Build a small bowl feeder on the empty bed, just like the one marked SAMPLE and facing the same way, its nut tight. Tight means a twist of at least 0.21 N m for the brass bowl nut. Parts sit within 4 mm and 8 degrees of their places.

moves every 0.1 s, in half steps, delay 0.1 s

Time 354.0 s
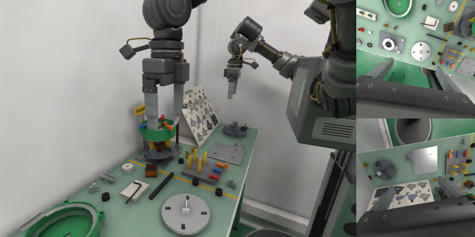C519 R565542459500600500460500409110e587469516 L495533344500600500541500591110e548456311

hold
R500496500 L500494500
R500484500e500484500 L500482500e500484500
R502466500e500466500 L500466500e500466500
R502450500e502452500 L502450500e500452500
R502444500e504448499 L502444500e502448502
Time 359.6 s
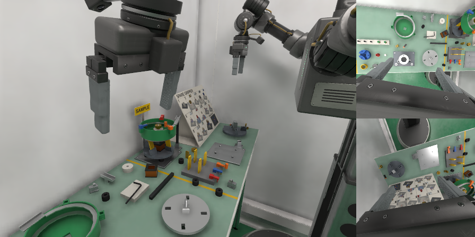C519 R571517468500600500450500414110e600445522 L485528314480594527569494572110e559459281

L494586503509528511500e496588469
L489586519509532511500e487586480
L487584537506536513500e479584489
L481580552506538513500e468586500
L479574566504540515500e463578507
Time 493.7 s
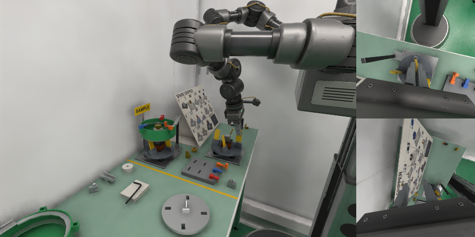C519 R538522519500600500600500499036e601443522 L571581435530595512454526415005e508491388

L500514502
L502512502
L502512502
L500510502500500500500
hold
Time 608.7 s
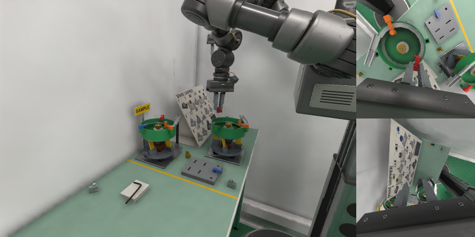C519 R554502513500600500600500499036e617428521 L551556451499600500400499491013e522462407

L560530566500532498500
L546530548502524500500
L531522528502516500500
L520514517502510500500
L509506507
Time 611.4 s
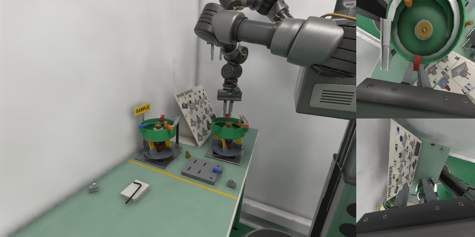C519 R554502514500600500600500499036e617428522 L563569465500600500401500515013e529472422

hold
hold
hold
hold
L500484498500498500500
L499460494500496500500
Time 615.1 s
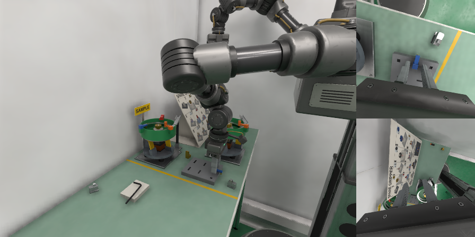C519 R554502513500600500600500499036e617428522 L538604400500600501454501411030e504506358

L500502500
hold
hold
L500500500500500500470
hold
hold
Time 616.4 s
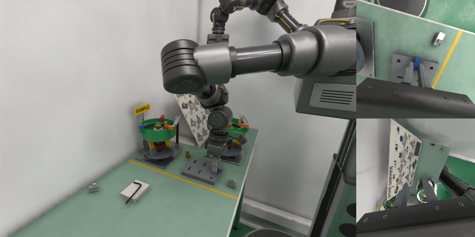C519 R554502514500600500600500499036e617428522 L538600400499600501454501411013e503503358

L499414504500494500500
L501392508500490500500
L502376512498488500500
L506370513498488500500
L506370515498484498500e523378495
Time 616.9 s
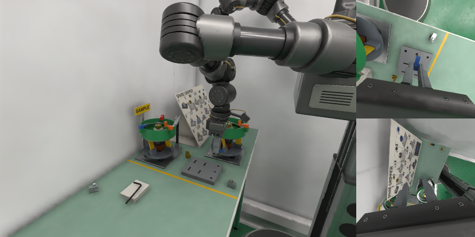C519 R554502514500600500600500499036e617428521 L538577401499600502460501409013e504480359

L505374521498478498500
L505402535498462498500
L509446554500438498500
L513484568500422498500
L514500575500416498500
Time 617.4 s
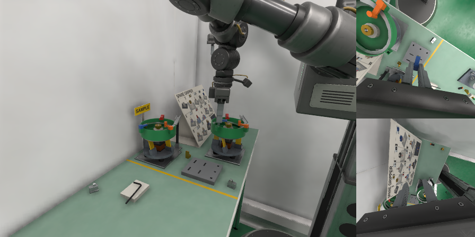C519 R554502513500600500600500499036e617428522 L540555410499600501493501400013e509461365

L513504572500418498500e512492574
L511504568500420498500
L510514558500430500500
L510530544500446500500
L508540527500464500500
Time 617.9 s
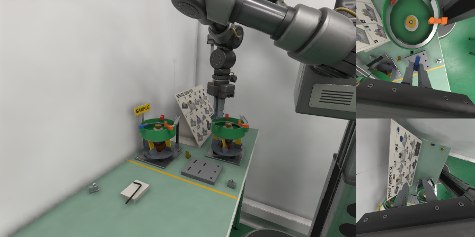C519 R554502514500600500600500499036e617428522 L543558427500600500558500419013e511463382

L504532517500478500500
L501518508500488500500
hold
hold
hold
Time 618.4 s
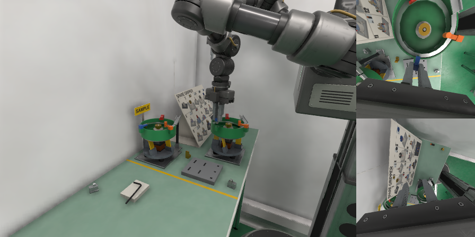C519 R554502514500600500600500499036e617428522 L543562429500600500567500426013e511466385

hold
L500508500
L502516498
L502520498
L502518498
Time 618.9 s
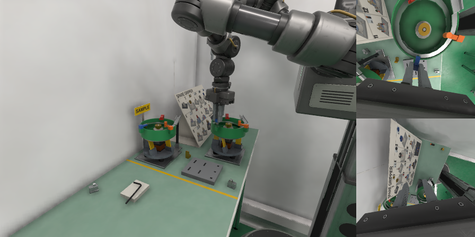C519 R554502514500600500600500499036e617428522 L544565429500600500567500425013e510468386

L502516500
L500514498
hold
hold
hold
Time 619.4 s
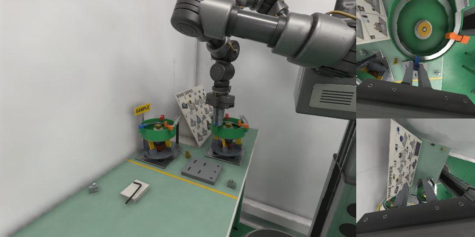C519 R554502514500600500600500499036e617428522 L544567429500600500566500425013e510471386

L500506498
L502512498
hold
hold
hold
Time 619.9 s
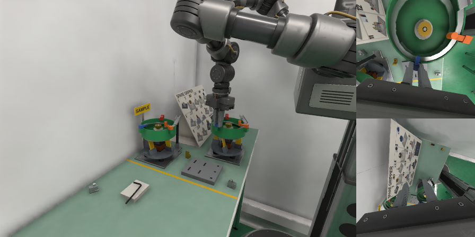C519 R554502514500600500600500499036e617428522 L544569429500600500567500425013e510472387

hold
L500502498500500500514
L500502498500500500513
hold
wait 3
L500484502
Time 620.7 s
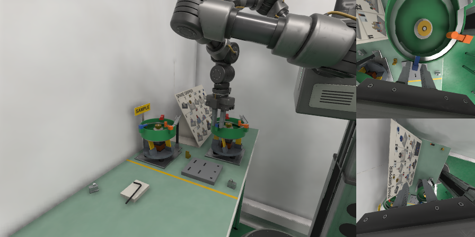C519 R554502514500600500600500499036e617428522 L544569429500600500567500425026e510472387

L500462502
L505432511e515440492
L513410524e526422499
L521394537e535414507
L525392542e539420507
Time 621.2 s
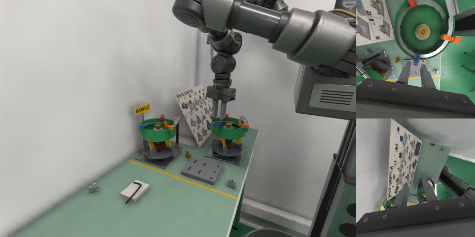C519 R554502513500600500600500499036e617428522 L546552433500600500567500425026e514458387

L521404537e537432507
L516426528e530448504
L510448519e522464503
L504466515
L501480508
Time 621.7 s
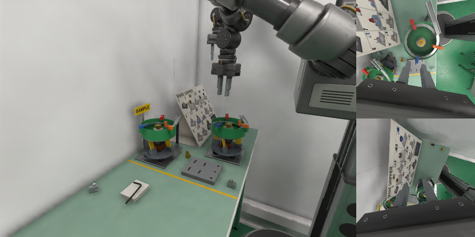C519 R554502514500600500600500499036e617428522 L549535440500600500567500425026e521446388

L501492504
hold
hold
hold
hold
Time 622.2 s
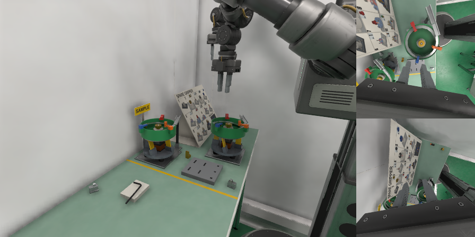C519 R554502514500600500600500499036e617428522 L549534440500600500567500425026e522445388

hold
hold
hold
hold
hold
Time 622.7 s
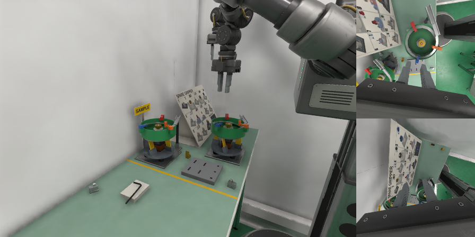C519 R554502514500600500600500499036e617428522 L549534440500600500567500425026e522445388

done
